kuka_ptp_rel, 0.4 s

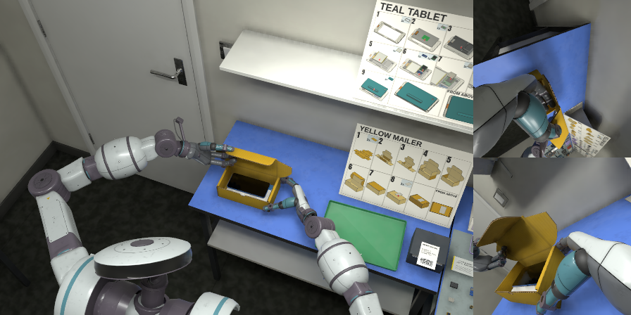R joints 83 65 -61 109 111 -15 36, 756 -162 841, 2 94 -34, 100 -2 0, 119, tips 22 -8 153, 30 137 149, 6 134 154. L joints 114 51 -76 107 104 -41 144, 798 16 981, 23 -97 7, -19 3 98, 43, tips 21 -25 154, 30 -89 155, 6 -89 154. Torso joints 280. Base. Camera -277 -493 2487, 56 25 -79, 34 -94 -6

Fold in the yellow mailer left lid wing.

R: PTP_REL {A1 -0.17, A2 -0.02, A3 0.14, A4 -0.06, A5 0.20, A6 -0.04, A7 -0.25}
R: GRIP(108.7)
L: PTP_REL {A1 -2.14, A2 5.96, A3 2.65, A4 0.99, A5 4.85, A6 -1.77, A7 -8.21}
L: GRIP(46.9)
L: SET_thumb({thumb_x -0.4, thumb_y 1.8, thumb_z -1.0})
L: SET_index({index_x -0.4, index_y -3.6, index_z -1.0})
L: SET_middle({middle_x 0.0, middle_y -2.4, middle_z 0.0})
